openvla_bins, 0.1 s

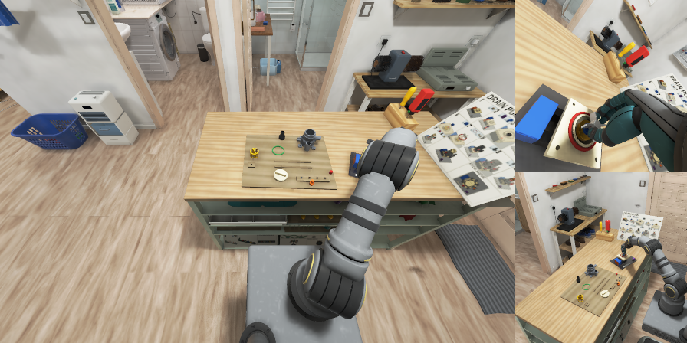R 537 -66 778, 8 59 80, 66 -64 41, 12, tips 12 27 104, 19 51 105, 5 52 105. Base. Head 0 53. Camera 678, 0 -60 -80

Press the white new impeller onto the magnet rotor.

128 130 129 128 128 128 0 128 128 128 128 128 128 128 128 128 128 128 128 128 128
